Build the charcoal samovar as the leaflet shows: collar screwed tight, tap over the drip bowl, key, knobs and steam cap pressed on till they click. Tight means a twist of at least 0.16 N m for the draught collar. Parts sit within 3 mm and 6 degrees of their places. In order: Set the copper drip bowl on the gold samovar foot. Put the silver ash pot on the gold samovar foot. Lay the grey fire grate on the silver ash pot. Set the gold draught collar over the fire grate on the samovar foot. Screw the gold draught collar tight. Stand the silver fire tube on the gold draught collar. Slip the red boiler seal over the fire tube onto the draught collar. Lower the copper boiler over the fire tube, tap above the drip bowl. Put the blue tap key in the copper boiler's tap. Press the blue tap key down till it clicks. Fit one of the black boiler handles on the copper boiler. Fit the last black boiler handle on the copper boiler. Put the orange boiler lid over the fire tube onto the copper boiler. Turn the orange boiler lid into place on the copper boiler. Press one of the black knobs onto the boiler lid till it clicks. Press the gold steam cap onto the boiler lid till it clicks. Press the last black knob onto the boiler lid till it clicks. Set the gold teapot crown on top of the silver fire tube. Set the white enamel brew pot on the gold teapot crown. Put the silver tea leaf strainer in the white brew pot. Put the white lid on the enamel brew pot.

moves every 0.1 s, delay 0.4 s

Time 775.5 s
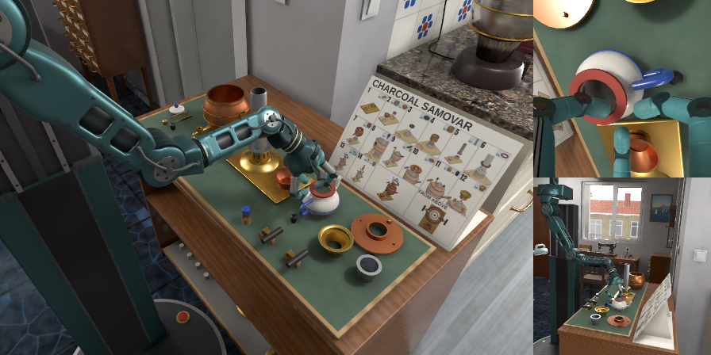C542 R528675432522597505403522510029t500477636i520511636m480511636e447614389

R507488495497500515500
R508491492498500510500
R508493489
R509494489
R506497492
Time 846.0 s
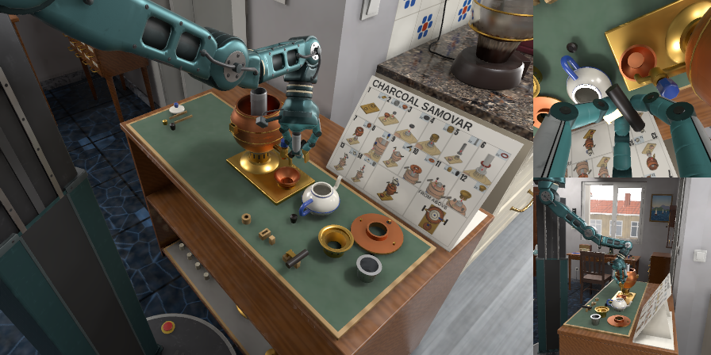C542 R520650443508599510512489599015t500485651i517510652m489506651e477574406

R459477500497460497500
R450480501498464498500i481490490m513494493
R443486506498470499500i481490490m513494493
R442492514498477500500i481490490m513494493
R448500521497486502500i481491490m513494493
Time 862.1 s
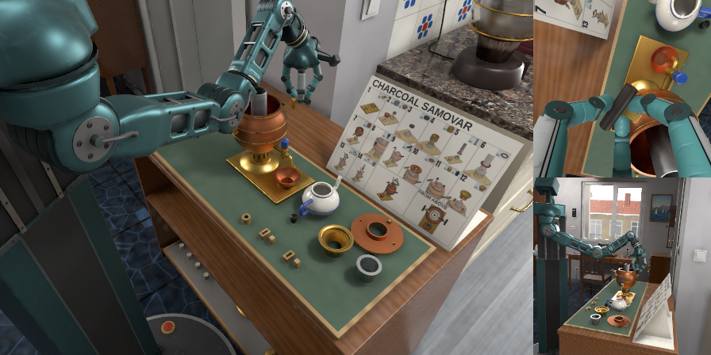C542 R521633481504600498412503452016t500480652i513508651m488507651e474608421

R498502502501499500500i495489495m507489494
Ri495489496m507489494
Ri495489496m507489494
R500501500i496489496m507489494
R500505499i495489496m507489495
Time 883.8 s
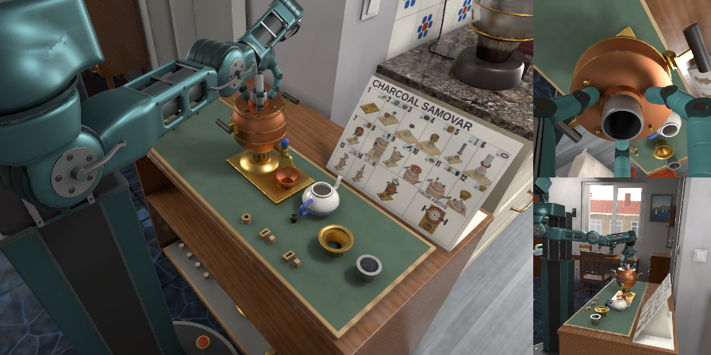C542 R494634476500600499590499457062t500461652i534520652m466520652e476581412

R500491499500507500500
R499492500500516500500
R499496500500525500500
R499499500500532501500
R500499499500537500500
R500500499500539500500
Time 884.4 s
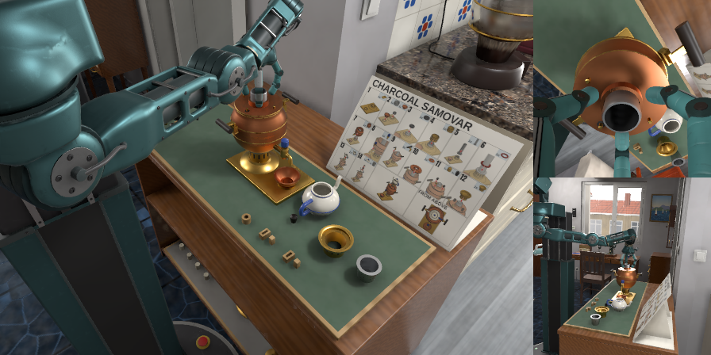C542 R494630476501600500586499450062t500461652i534520652m466520652e476585412

R499500500500539500500
R499500500500538500500
R499501500500536500500
R500503500500531500500
R500504500500524499500
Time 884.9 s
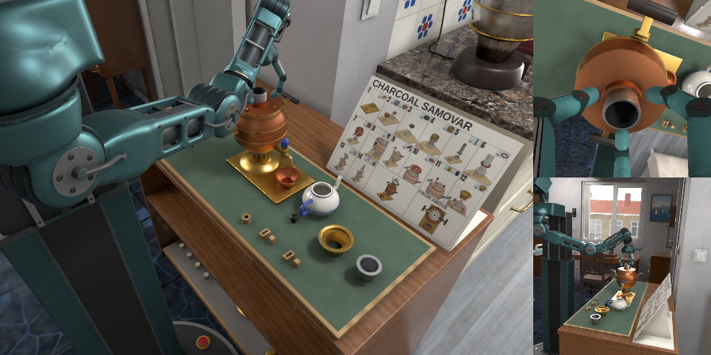C542 R494630476500600500539500408062t500461652i534520652m466520652e473602409

R500506500500516499500
R500507500500509500500
R499507499
R499505500
R500502500
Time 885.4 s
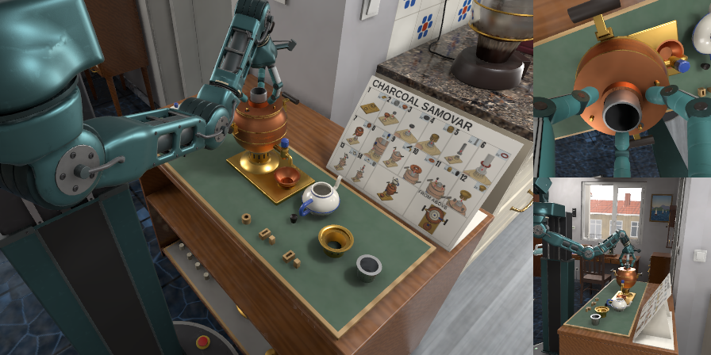C542 R494631476500600500483500401062t500461652i534520652m466520652e467609409

hold
hold
R500500500t500505500i496498500m504497500
hold
Rt500505500i496498500
Rt500505500i496498500m504497500
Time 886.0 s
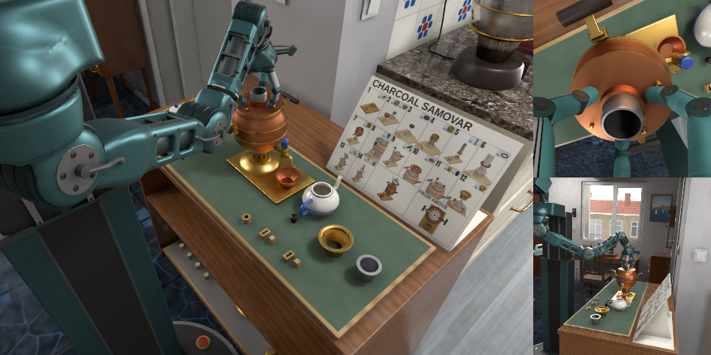C542 R494633476500600500478500402062t500461652i534520652m466520652e466611408

Rt500500501i496498500m504498500
Rt500499500i496498500m501499500
Rt500506498i493496498m507496498
Rt500514495i486492495m515491494
R500498500t500519493i480488491m521488490
R500494500m520488491
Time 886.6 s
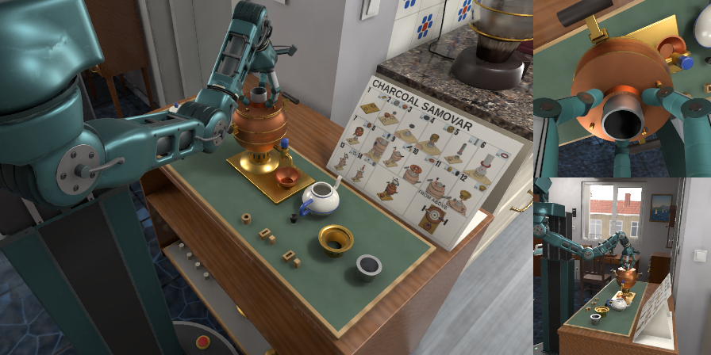C542 R494633476500600500478500402052t500465653i529517653m471517653e466611408

R500492500t500517494
hold
R499497499
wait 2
R500499500500498499500
R500499500500495499500
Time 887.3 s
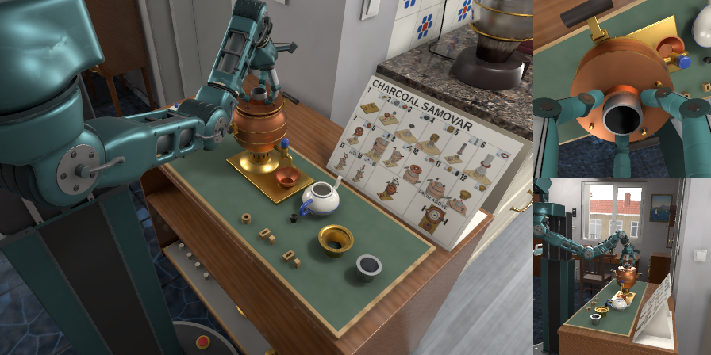C542 R494632476500600500478500402048t500467652i528516652m472516652e466610409

R499499500500491499500
R499499499500489500500
R500499499500487500500
R500499500500485500500
R500499500500484500500
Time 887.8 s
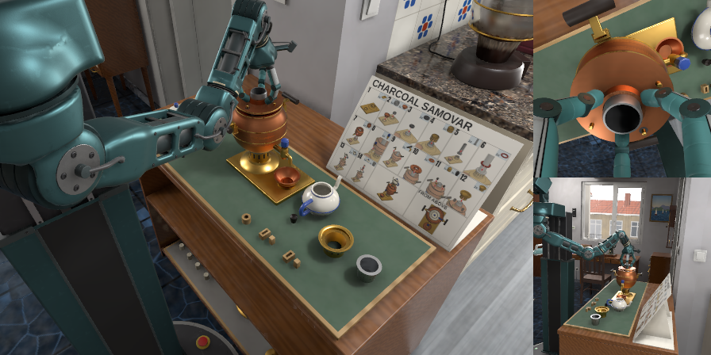C542 R494631476501600500482500402048t500467652i528516652m472516652e466610409

R500499499500485500500
R500499499500485500500
R500499500501484501500
R500499500500484501500
R500499499500485500500i481487491m519488492
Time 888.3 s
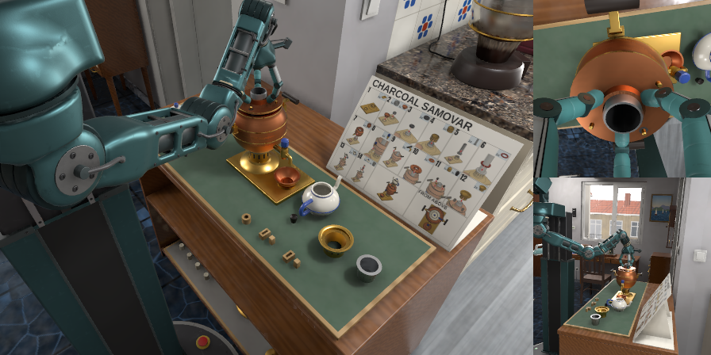C542 R494631476501600500507500400048t500467652i528516652m472516652e469608408

R500499499500485500500i481487491m519488492
R500500499500485500500i481487491m519488492
R500499500500485500500i481487491m519488492
R500499500500484501500i481487491m519488492
R500499500500484501500i481487491m519488492
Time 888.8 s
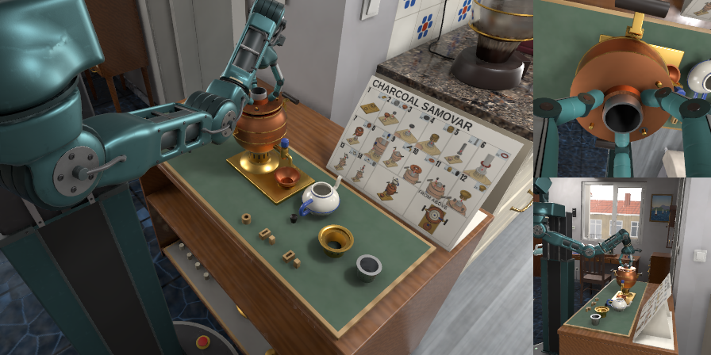C542 R494631476501600500536500407048t500467652i528516652m472516652e471605408

R500499500500485500500i481487491m518488492
R500498499500485500500i481487491m518488492
R499499499500485500500i481487491m518488492
R500499499500485500500i481487491m518488492
R500499500500485500500i481487491m518488492
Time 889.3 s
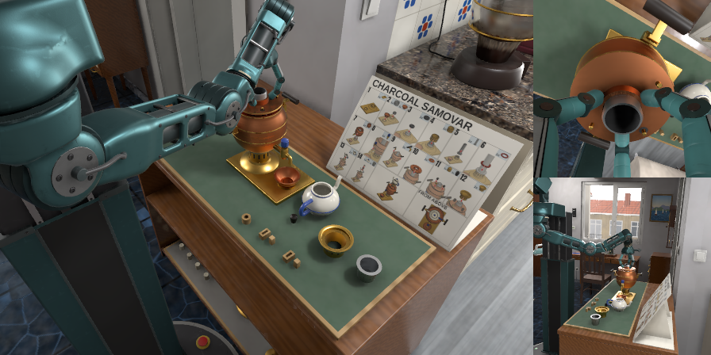C542 R494632476500600500561500421048t500467652i528516652m472516652e474600409

R500499500500486500500i482487491m518488492
R499499500500488500500i482487491m518488492
R499499500500491500500i482487491m518488492
R500499499500494500500i482487491m518488492
Ri482487491m518488492
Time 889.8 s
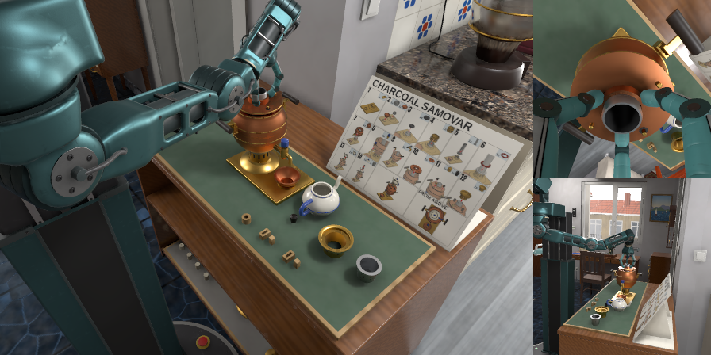C542 R494631476500600500581500441048t500467652i528516652m472516652e476592411

R500499499i482487492m518487492
Ri482487492m518487492
Ri482487492m518487492
Ri482487491m518487492
R500503500i482487491m518487492
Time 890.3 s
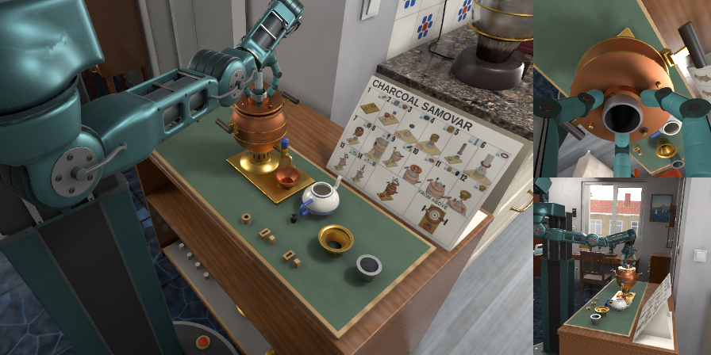C542 R494631476500600500589500454048t500467652i528516652m472516652e476586412

R500507501i482487491m518487492
R500506500i482486492m518487492
Ri482486492m518487492
Ri482486492m518487492
Ri482486491m518487492
R500500500t500513496i486489494m514490494
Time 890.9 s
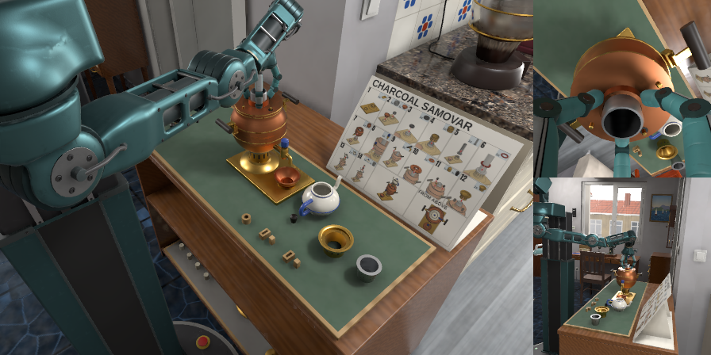C542 R494634476500600500589500454048t500467652i528516652m472516652e476586412

Rt500504499i495496499m505497499
Rt500499500i501500500m499500500
Rt500499500
Rt500498500i501501500m499501500
Rt500498500i502501500m498501500
Rt500496500i503502500m497502500
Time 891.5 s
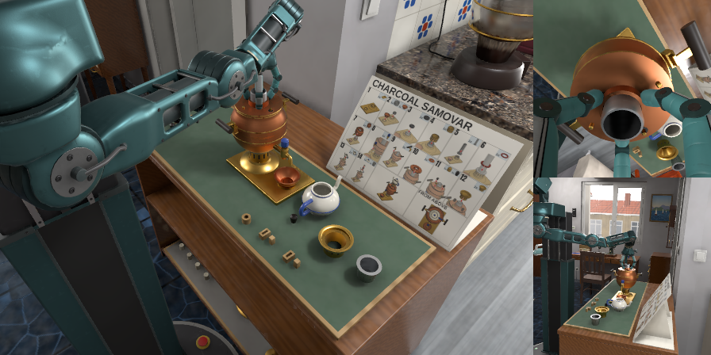C542 R494634476500600500589500454050t500466652i529517652m471516652e476586411

Rt500497500
Rt500499500
hold
R500498500
R500487500
R500476500m499501500
R500475500t500499500i501500500
R499480499
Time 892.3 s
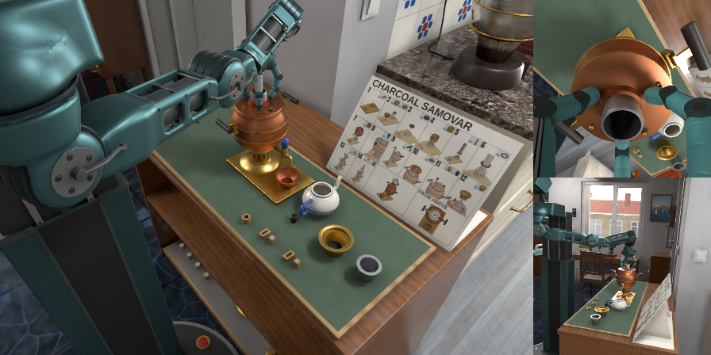C542 R494634476500600500589500454059t500462652i533519652m468519652e476586412

R499488500
R500496500t500499500
hold
hold
R503498496501505501500t500505500i496497500m504497500
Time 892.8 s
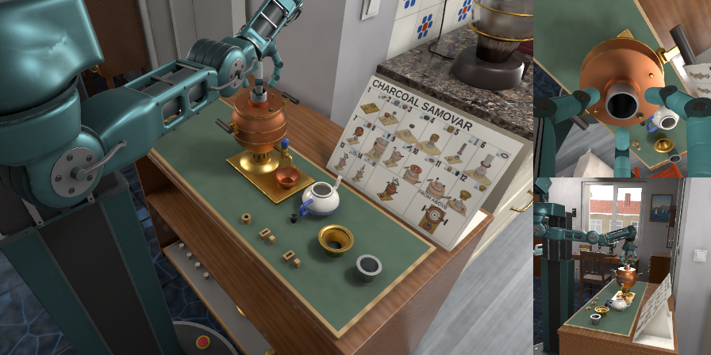C542 R494624476500600501589500454060t500462652i533519652m467519652e476581412

R507496491501511502500t500511500i491495500m509495500
R512497483501518503500t500512500i490494500m510494500
R515498477501524503500t500505500i496498500m504498500
R517502472501528503500t500509497i488493496m511493496
R518512464500532502500t500502500i498499500m502499500
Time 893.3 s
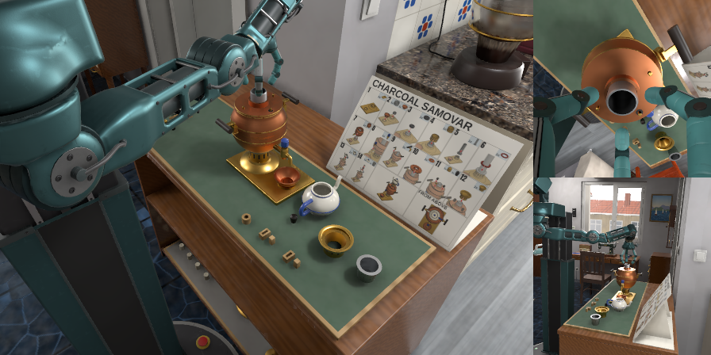C542 R494623476500600501587501451059t500462652i533519652m467519652e477582412

R517525458499533500500t500504499i495497499m505497499
R514535456497530499500t500514494i483490491m517490491
R511540457497526499500t500500501i500500501m500500501
R508543458497524499500t500505499i493496498m507496498
R507544459497523499500t500492504i510506505m490506505
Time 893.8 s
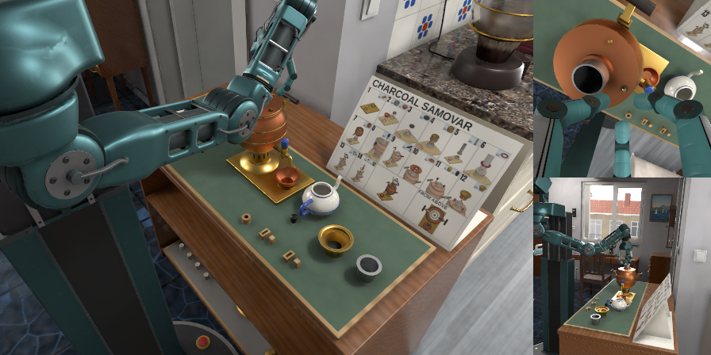C542 R502624463496600504557506418030t500476651i520511650m480512650e481604402

R507544460498522499500i507504503
R508546460498521499500i507504503m493504503
R509548462498521499500
R510547466499520499500
R513543474500517499500
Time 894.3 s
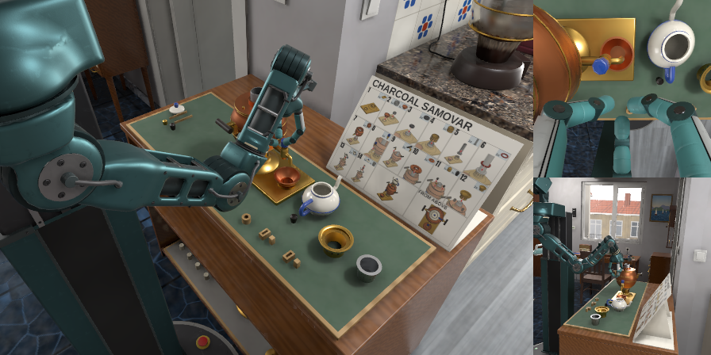C542 R508645440499600501510502401018t500481650i514508649m486508649e476631385

R514539482500513500500
R511528490500508500500
R508518496500504500500
R504508499
hold
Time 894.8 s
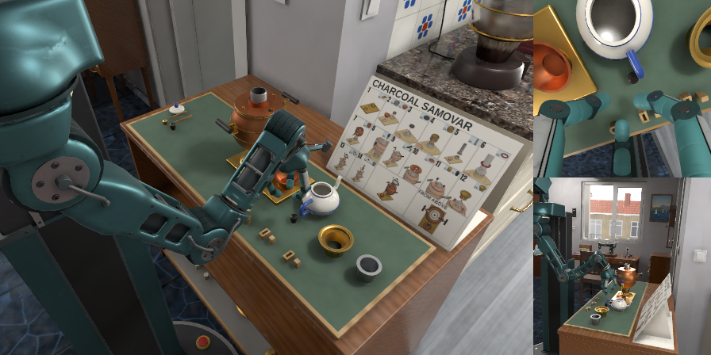C542 R513670421500600500473500404031t500476652i521512652m479512652e466647367

hold
R499504500502509497500
R499510499504518495500
R498514499504517495500
R499515499503512496500
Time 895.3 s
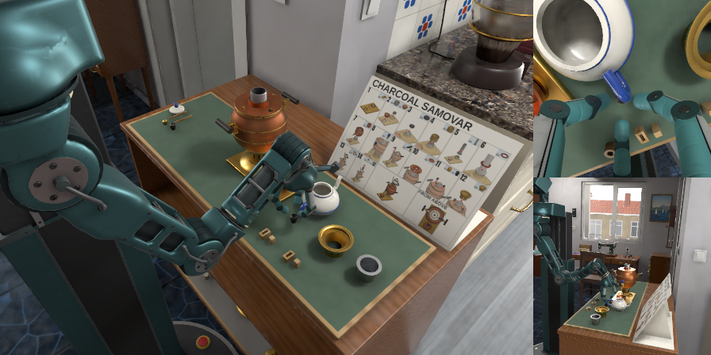C542 R517678418500600500466500406032t500476652i521512652m479512652e465649364

R499514500502507497500
R500511500
R500507500500500500500
hold
hold
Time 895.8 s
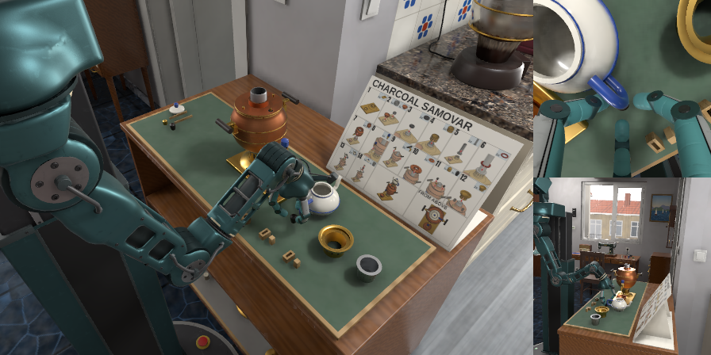C542 R517684418507600504446507416032t500476652i521512652m479512652e458653360

hold
Rt500504500i496498500m504498500
hold
Rt500505500i496498500m504498500
Rt500504500i496498500m504498500
Rt500504500i496498500m504498500
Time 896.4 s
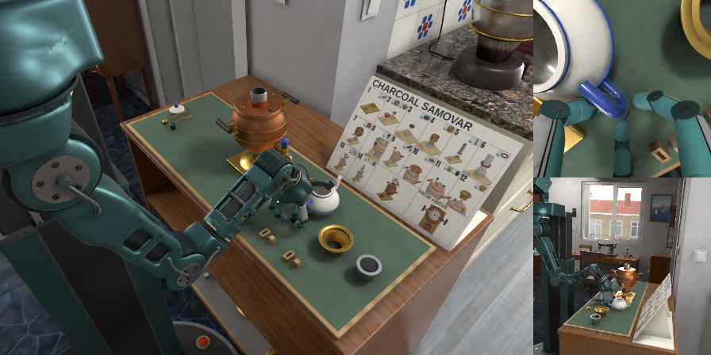C542 R517687418508600505444508418031t500476652i521512652m479512652e456654359

Rt500504500i496498500m504498500
Rt500504500i496497500m504497500
Rt500499500i498499500m501500500
Rt500511494i485491491m515491491
Rt500523486i471483478m529483478
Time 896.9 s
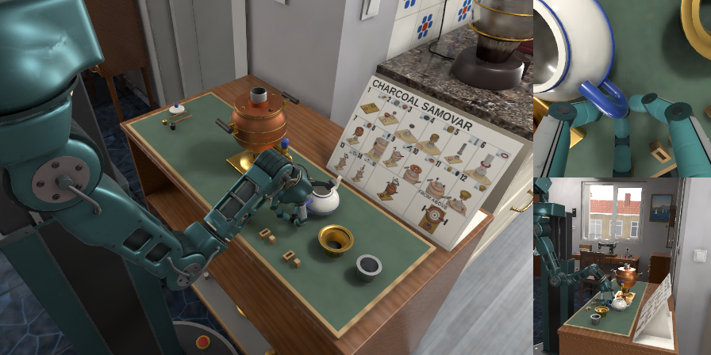C542 R517687418508600505444508418018t500483652i515509653m485509653e456654359

R500495499t500532479i463479466m537478466
R499487498t500530480
R498479498i465480468
R497476498
R497478498
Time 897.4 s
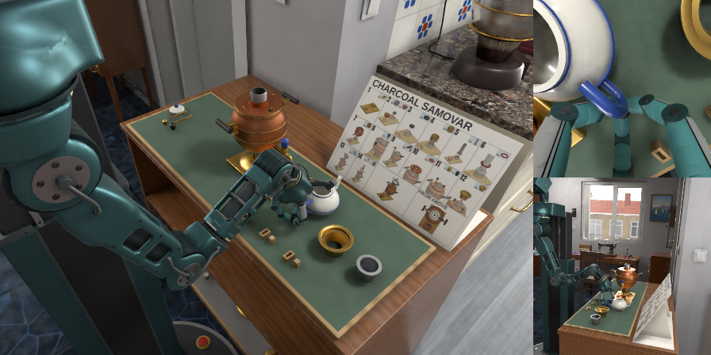C542 R517687418508600505444508417012t500485651i512507652m487507652e456654359

R498482498
R499488498
hold
hold
hold
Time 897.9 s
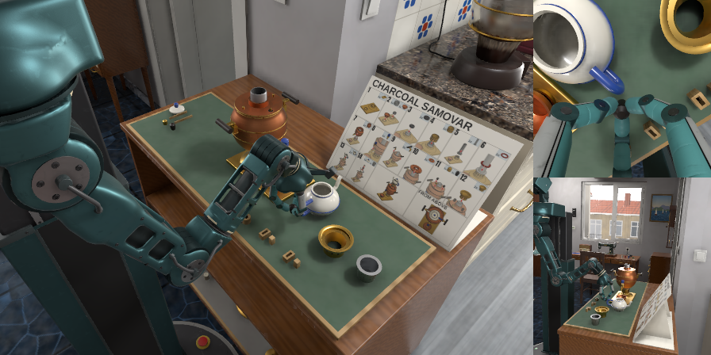C542 R516676417508600505444509418011t500486651i511507651m488507651e458653361

R504492495
R511482488
R521472481500501501500
R531466477499503501500
R538464476499504501500
R542465477500504501500
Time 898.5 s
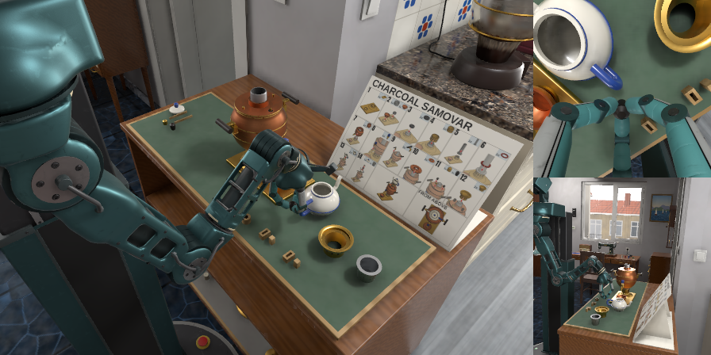C542 R516673415508600505444508418011t500486651i511507651m488507651e459652362

R544465477500505501500
R545465478499505500500
R545466478499505500500
R545466479500505500500
R546466479500506500500
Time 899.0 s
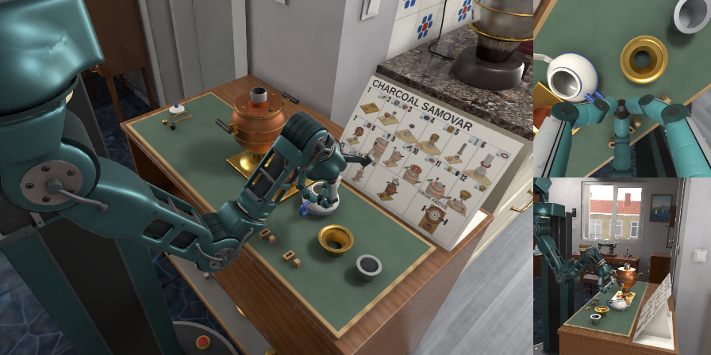C542 R533656404507600504440507420011t500486651i511507651m488507651e476644363

R546466479500506500500
R545466479500506500500
R545466479500506500500
R546467479500505500500
R545467480500505500500
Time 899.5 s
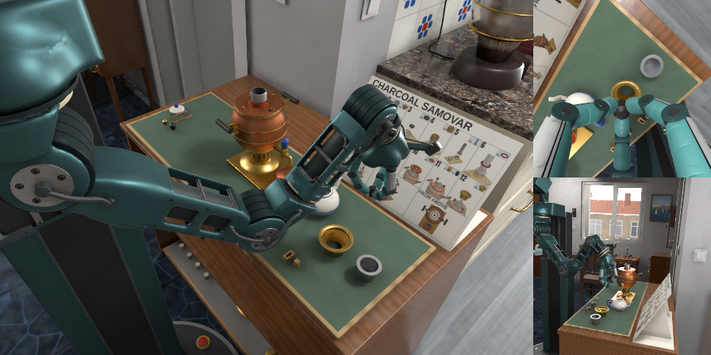C542 R557637392506600503432506427011t500486651i511507651m488507651e497626361

R540471482500505499500
R533475485500504499500
R523483490500503499500
R514489494
R507496498500501499500
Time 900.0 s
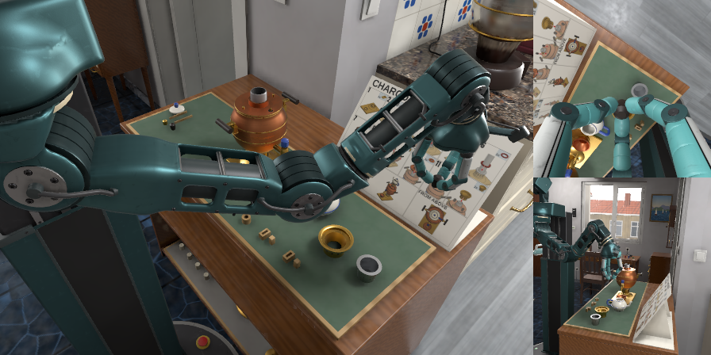C542 R581619381504600503425504434011t500486651i511507651m488507651e513599356

hold
Rm535478467
Ri466480469m535478467
Rm535478467
Rm535478467 B496500500
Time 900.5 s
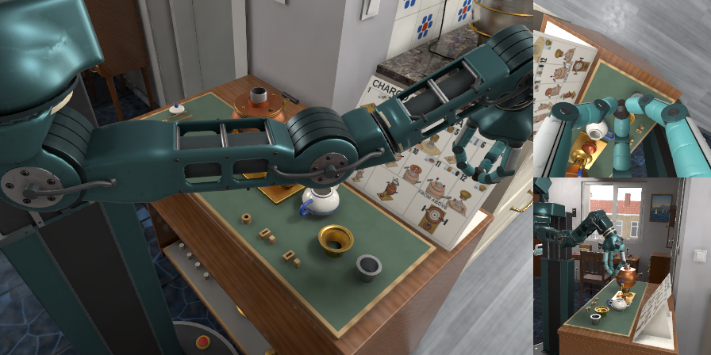C542 R593611376504600502422505438011t500486651i511507651m488507651e517581353

Rm535478467 B489500500
Rm535478467 B481500500
Rm535478467 B473500500
Rm535478467 B466500500
Rm535478467 B459500500
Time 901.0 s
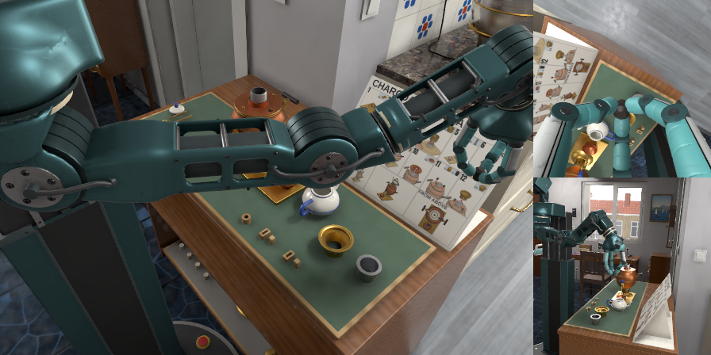C542 R593611376504600502422505438011t500486651i511507651m488507651e517581354

Rm535478467 B453500500
Rm535478467 B448500500
Rm535478467 B442500499
Rm535478467 B437500500
Rm535478467 B433500500
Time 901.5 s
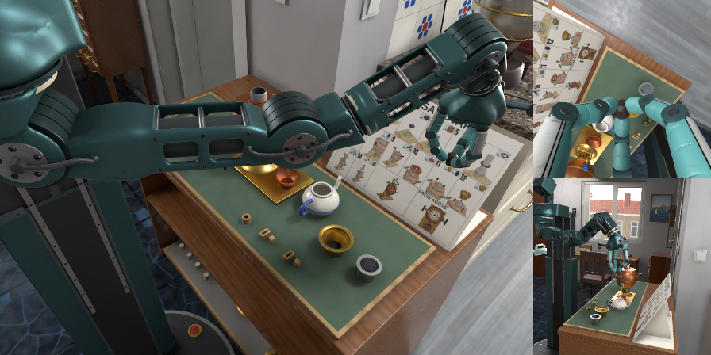C542 R583611388504600502422505438011t500486651i511507651m488507651e507581366

Rm535478467 B428500500
Rm535478467 B427500500
Rm535477467 B428500500
Rm535477467 B429500500
Rm535477467 B429500500
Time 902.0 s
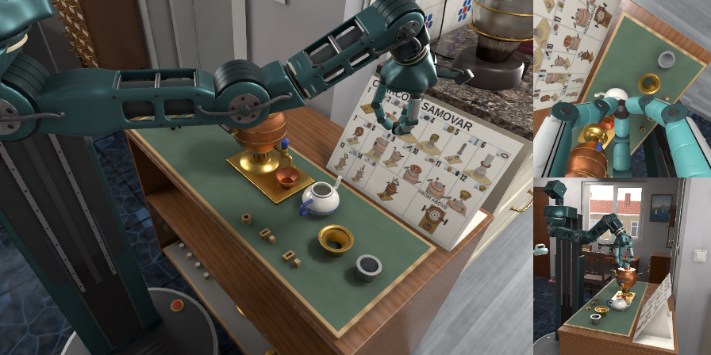C542 R562610414505600502422505438011t500486651i511507651m488507651e487581390

Rm535477467 B430500500
Rm535477467 B433500500
Rm535477467 B436500500
Rm535477467 B441500500
Rm535477467 B446500500
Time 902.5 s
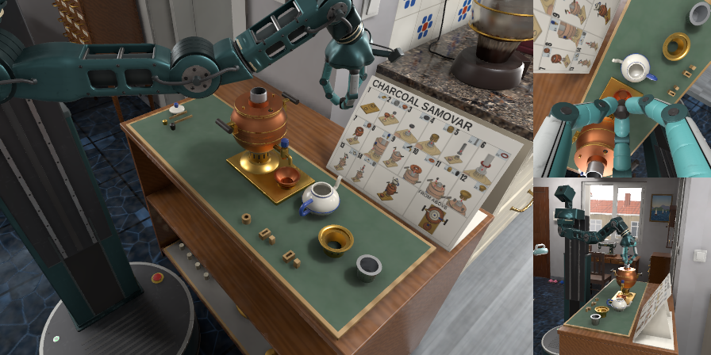C542 R539612441504600503422505438011t500486651i512507651m488507651e462581420

Rm535477467 B451500500
Rm535477467 B457500500
R499499500m535477467 B464500500
Rm535477467 B472500500
Rm535477467 B479500500
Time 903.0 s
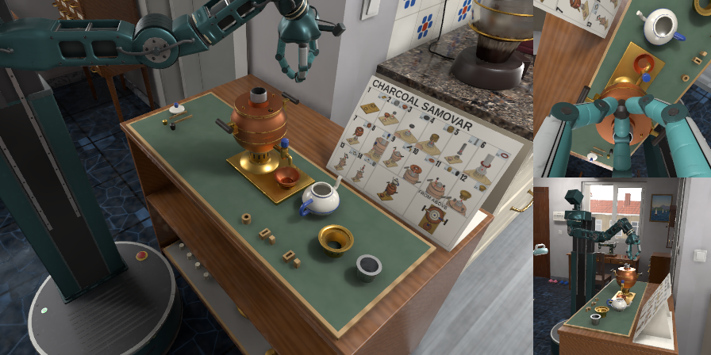C542 R517611468504600502422505438011t500486651i511507651m488507651e441582446

Ri466480469m535477467 B487500500
Ri466480469m535477467
Ri466480469m535477466
Ri466480469m535477466
Rm535477467
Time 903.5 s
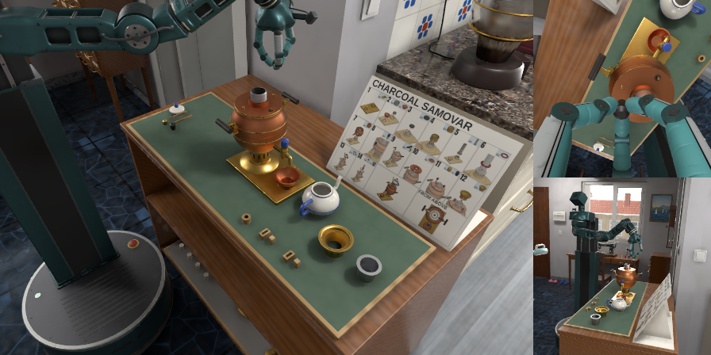C542 R505611483505600502422505438011t500486651i511507651m488507651e429582460

Ri466480469m535477467
Ri466480469m535477467
Rm535477467
Rm535477467
Rm535477467
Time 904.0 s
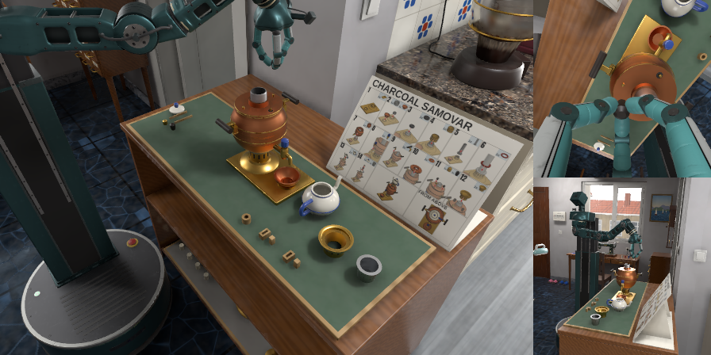C542 R504611483504600502422505438011t500486651i512507651m488507651e428581461

Rm535477467
R500501500m535477467
R499509500m535477467
R499520500500500501500m535477467
R500528500m535477467
